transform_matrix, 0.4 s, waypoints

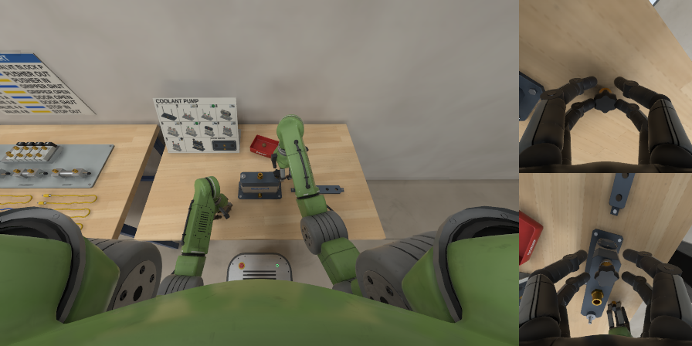R 479 -95 187, 0 0 -100, -96 -28 0, 47, tips 19 -32 146, 18 32 146, -18 32 146, -18 -32 147. L 351 181 33, 0 0 -100, -65 76 0, 22, tips 19 19 146, 18 -19 146, -18 -22 147, -18 22 147. Base. Head 0 60. Camera 99 0 830, 50 0 -87, 0 -100 0
right matrix: 0.283 -0.959 -0.001 0.479 -0.959 -0.283 0.002 -0.095 -0.002 0.000 -1.000 0.187; gripper: 0.047; thumb: 0.019 -0.032 0.146; index: 0.018 0.032 0.146; middle: -0.018 0.032 0.146; ring: -0.018 -0.032 0.147
left matrix: -0.764 -0.645 -0.003 0.351 -0.645 0.764 -0.003 0.181 0.004 0.000 -1.000 0.033; gripper: 0.022; thumb: 0.019 0.019 0.146; index: 0.018 -0.019 0.146; middle: -0.018 -0.022 0.147; ring: -0.018 0.022 0.147
base: 0.000 0.000 0.000
head: -0.001 1.046

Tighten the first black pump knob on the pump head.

right matrix: 0.683 -0.731 0.004 0.486 -0.731 -0.683 0.001 -0.090 0.002 -0.004 -1.000 0.186; middle: -0.018 0.031 0.146; ring: -0.018 -0.031 0.146
left matrix: -0.764 -0.645 -0.002 0.351 -0.645 0.764 -0.002 0.181 0.003 0.000 -1.000 0.033; thumb: 0.019 0.019 0.147; index: 0.018 -0.019 0.147; middle: -0.018 0.016 0.127; ring: -0.018 -0.015 0.127
base: 0.000 0.000 -0.001
head: 0.000 1.044
